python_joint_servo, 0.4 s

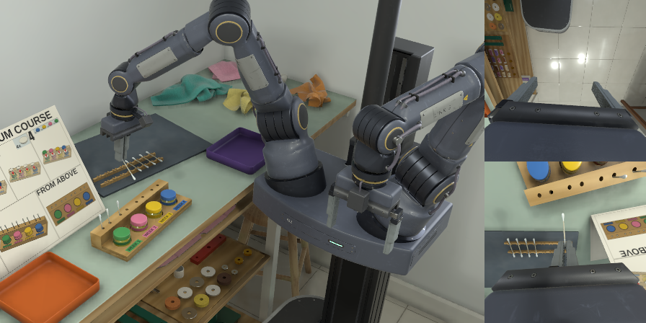R joints -15 30 -76 101 23 49 23, 347 -512 123, 6 -8 -99, 100 2 5, 4. L joints -13 8 1 100 -20 78 20, 396 204 264, 0 0 -100, 0 100 0, 110. Torso joints 505. Base. Camera 1292 570 977, -69 -50 -52, -61 79 5
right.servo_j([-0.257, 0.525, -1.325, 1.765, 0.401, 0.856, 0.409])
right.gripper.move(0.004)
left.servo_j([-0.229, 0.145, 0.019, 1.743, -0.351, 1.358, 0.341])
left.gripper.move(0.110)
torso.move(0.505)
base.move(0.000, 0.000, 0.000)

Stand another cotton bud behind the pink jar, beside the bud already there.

right.servo_j([-0.629, 0.706, -1.520, 1.932, 0.371, 0.597, 0.585])
right.gripper.move(0.000)
left.servo_j([-0.228, 0.144, 0.019, 1.744, -0.350, 1.357, 0.340])
